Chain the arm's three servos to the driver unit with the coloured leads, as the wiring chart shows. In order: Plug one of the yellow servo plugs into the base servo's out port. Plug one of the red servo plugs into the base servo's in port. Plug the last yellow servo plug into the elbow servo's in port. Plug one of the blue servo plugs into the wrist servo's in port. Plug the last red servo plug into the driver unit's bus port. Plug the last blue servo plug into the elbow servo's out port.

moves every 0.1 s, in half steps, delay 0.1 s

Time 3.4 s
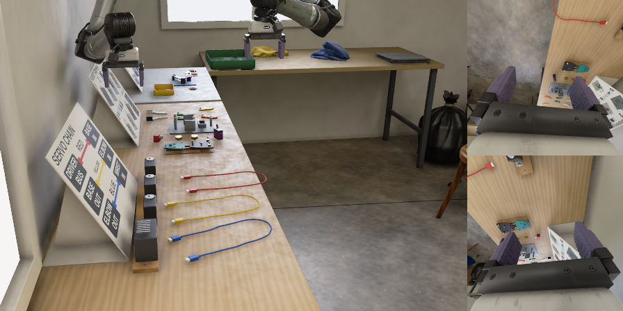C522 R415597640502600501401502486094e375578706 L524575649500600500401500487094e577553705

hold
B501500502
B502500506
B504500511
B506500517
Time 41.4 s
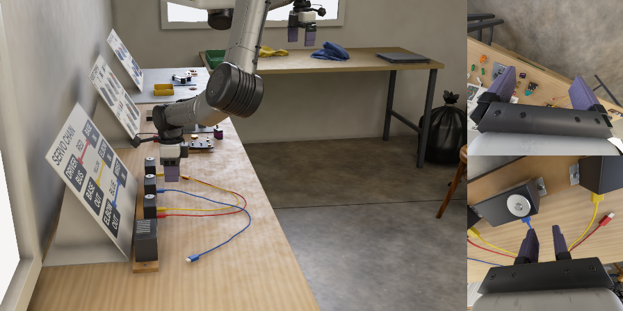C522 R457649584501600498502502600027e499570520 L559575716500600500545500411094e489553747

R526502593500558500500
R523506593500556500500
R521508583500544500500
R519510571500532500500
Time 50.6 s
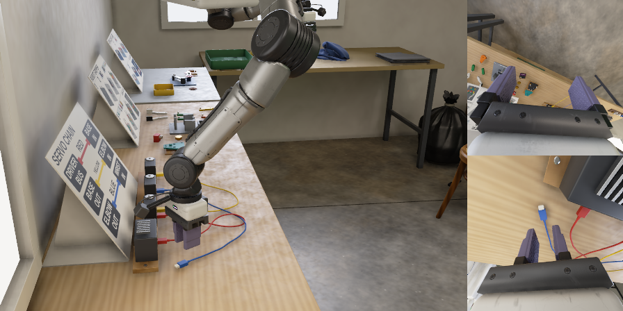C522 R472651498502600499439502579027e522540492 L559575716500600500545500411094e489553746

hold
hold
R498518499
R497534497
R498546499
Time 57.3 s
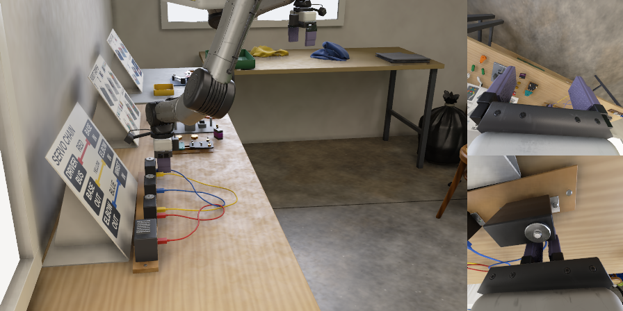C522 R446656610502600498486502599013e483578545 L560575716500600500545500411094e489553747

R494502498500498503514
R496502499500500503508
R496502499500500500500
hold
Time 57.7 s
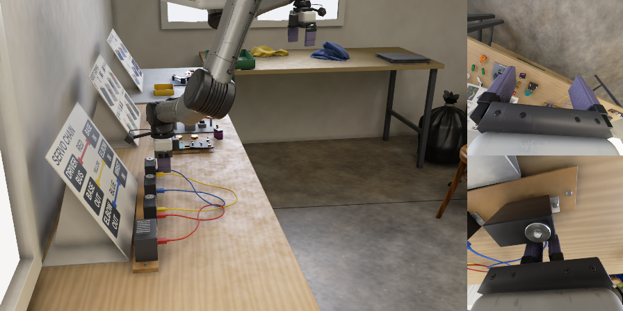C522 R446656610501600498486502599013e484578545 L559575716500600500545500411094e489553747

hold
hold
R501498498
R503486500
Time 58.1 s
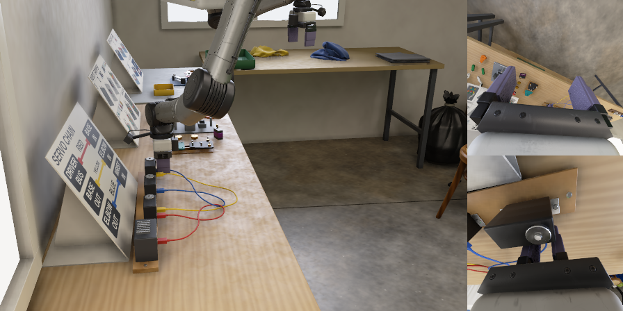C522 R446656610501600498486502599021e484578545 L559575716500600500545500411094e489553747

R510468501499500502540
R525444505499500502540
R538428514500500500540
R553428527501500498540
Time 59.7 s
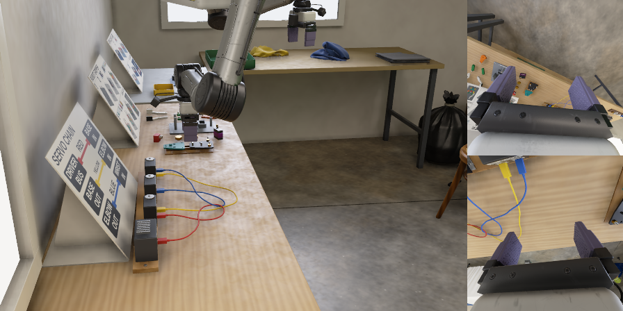C522 R466631620500600498486502599094e490579542 L559575716500600500545500411094e489553747

hold
hold
hold
hold
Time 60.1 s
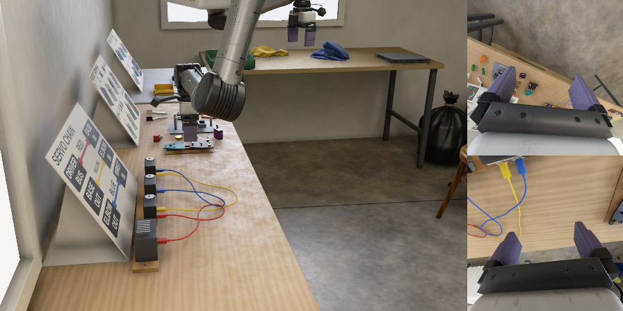C522 R466631620500600498486502599094e490579542 L559575716500600500545500411094e489553747

done
